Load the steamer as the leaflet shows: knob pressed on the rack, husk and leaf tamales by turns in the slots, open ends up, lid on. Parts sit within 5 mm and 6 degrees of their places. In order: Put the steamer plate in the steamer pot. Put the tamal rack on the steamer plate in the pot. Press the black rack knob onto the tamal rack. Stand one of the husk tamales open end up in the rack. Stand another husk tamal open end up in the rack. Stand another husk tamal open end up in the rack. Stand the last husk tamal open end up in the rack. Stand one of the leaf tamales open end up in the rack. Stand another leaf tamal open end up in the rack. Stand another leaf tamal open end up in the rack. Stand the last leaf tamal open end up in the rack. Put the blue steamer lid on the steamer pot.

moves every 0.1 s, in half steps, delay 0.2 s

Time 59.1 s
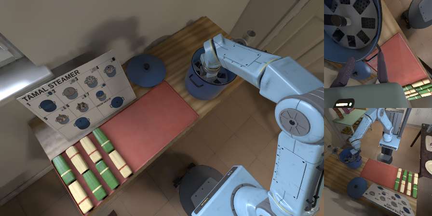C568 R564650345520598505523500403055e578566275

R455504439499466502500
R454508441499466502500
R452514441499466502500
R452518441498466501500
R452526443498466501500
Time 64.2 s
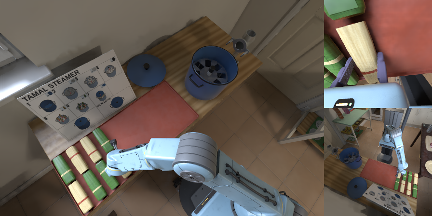C568 R467707261494600508577499564050e526597257

R500500500500500500490
R500500500500500500490
R500500500500500500490
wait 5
R500488500
R500474500
R502454501
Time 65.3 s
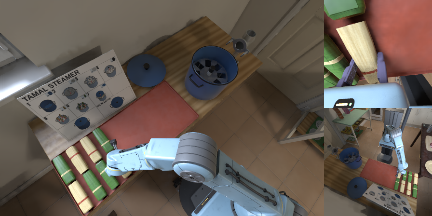C568 R467707260495600507577499564045e526597257

R505444504498504499500
R518448511498514499500
R530466519500524500500
R539480525500532500500
R544486529500536500500
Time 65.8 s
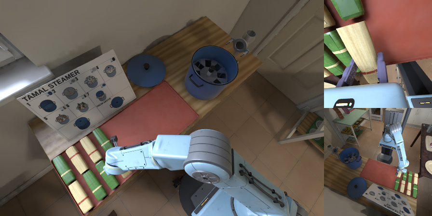C568 R470695262495600507581500559045e531590257

R546490530500536500500
R546492530500536500500
R546496530500536500500
R546498530500536500500
R544498529500536500500
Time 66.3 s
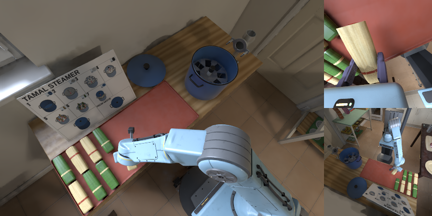C568 R481692270497600509596500529045e537582258

R542498527500536500500
R542500527500538500500
R540498526500536500500
R540498526501536498500
R539500525500536500500e509490496
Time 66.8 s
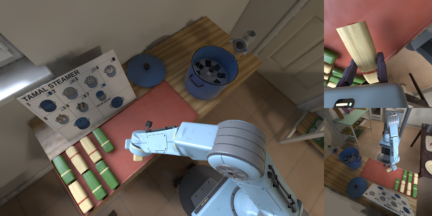C568 R495692278501600509600500491045e543577259

R537500523500536500500
R537498525500536500500
R534498526500536500500
R533500524500536500500
R531500521500536500500
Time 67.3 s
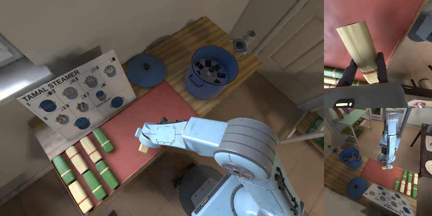C568 R505692285504600508591500457045e546575260

R533500524500536500500
R531498523500536500500
R526498520500534500500
R515498513500522500500
hold
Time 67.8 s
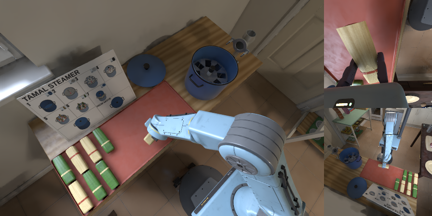C568 R512692290506600506573500432045e548574262

hold
hold
R512502510500516500500
R522504517500532500500
R525506522500536500500
R521506521500536500500
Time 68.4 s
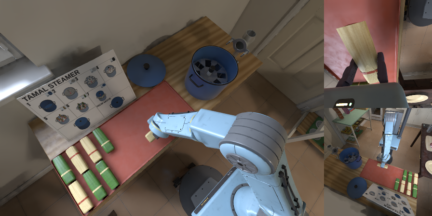C568 R514692292507600505565499424045e548574262

R519508520500536500500
R520508518502536501500
R520508516502536499500
R518508516500536500500
R514508516500538500500
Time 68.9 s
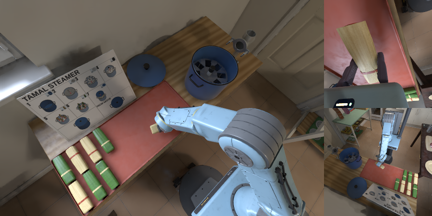C568 R520694298508600503536500407045e549576265

R514508518500538500500
R510508515500536500500
R512508516500534500500
R510508515500536500500
R509506513500536500500
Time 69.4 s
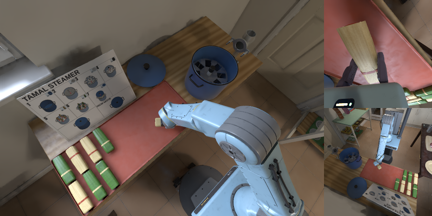C568 R524697302509600500499500400045e549578268

R507506512500536500500
R507508512500538500500
R503508511500536500500
R503508511500536500500
R502506509500536500500
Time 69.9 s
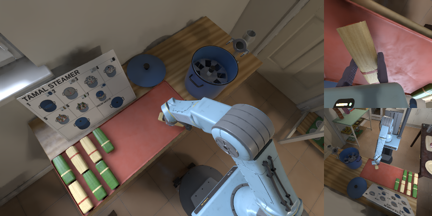C568 R526699306508600496464499407045e547581270

R501508511500536500500
R499508510500536500500
R498510508500536500500
R498514506501530498500
R499520504501524498500
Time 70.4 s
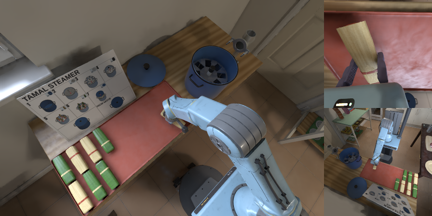C568 R527701309507600494437499422045e546584271

R499524502500514500500
R500520500502506501500
R500510500502502501500
hold
hold
